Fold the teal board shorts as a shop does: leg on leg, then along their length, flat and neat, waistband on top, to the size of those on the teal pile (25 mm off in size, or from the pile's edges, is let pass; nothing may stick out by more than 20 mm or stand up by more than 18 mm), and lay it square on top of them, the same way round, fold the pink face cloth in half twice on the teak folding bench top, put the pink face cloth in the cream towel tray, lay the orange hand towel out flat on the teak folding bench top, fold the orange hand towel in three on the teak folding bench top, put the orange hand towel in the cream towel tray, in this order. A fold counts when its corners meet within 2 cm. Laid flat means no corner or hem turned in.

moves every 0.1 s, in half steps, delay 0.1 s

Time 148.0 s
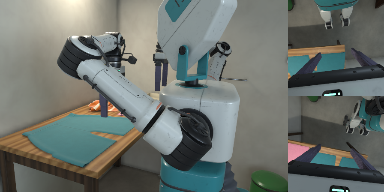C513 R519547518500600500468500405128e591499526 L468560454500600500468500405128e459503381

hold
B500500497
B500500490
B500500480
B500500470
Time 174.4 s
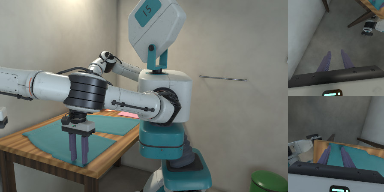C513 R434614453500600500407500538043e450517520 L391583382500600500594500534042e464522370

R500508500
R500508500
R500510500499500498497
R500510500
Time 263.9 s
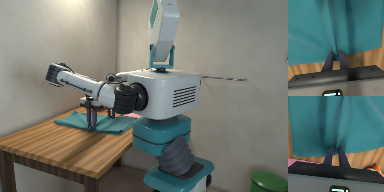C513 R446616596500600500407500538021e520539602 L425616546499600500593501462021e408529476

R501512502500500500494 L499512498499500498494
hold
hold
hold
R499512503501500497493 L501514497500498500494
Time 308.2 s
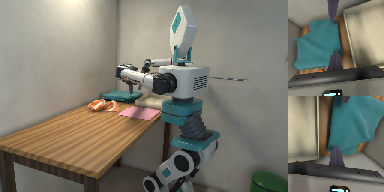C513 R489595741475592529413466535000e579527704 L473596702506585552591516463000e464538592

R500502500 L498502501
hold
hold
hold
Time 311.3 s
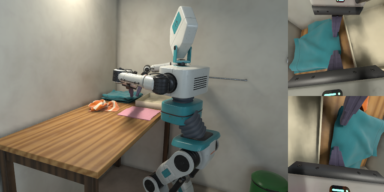C513 R484608727469594513413466535000e578533705 L474601703509579560591518463000e460544588

R508456514502500499500 L523476532509502500500
R517468525504502498500 L522480530509502500500
R520476531505504498500 L512508519507502501500
R519482529505502498500 L503536507503500501500
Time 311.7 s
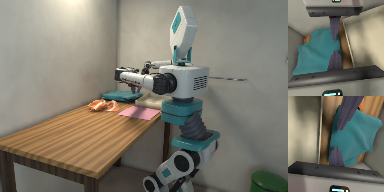C513 R486599730470594515413466535000e580530705 L479597709509576565591521463000e462542591

R512510519 L496544502
R503538507502500499500 L495538502
R498548501 L493528503
R494542501 L493516503
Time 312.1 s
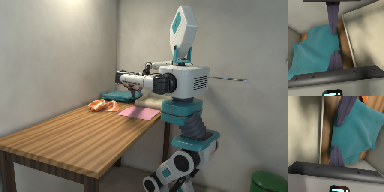C513 R488603734471594517413466535000e581531705 L478605710509575565591521463000e463547591

R492528501
R493516503 L496506500
R495508502
hold
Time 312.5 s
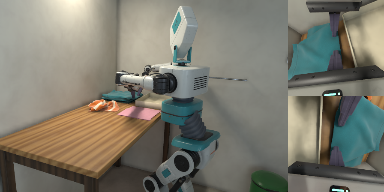C513 R487608734471594518413466535000e579534706 L478606710509575566591521463000e463548592

R498504501
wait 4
L496502500
L496482500
R498500501 L499462503500500500500
R500478500 L509462516503500501500
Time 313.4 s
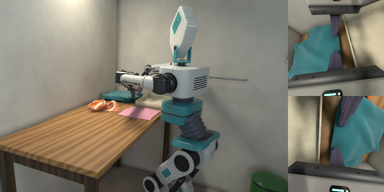C513 R487608734471594518413466535000e579534706 L477603710509575565591521463000e463547592

R501456502 L518470527505500502500
R508458514502502499500 L523476532505502502500
R517470525505504498500 L520482531505502502500
R520476531505502498500 L512510519
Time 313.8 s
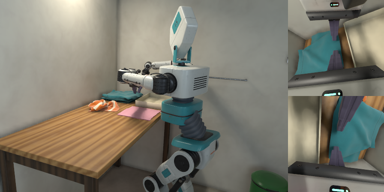C513 R488600736471594519413466535000e580531705 L481597716509573568590523463000e466545595

R518482527505502498500 L503536507
R511510515e500494500 L496544502
R502538505e498506501 L492538501
R496546502 L493526503
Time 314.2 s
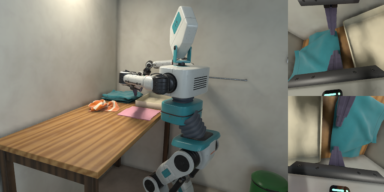C513 R491600741473594522413466535000e581529705 L481604718508573568590524463000e469548597

R495542502 L495516502
R493528503
R493516503
R495508502 L496506502
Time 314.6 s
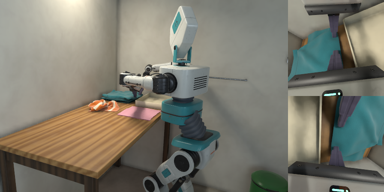C513 R490607741473594522413466536000e580533706 L481606718509572569590524463000e469550597

hold
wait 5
L496502500
L497482499
R498500501 L497460497
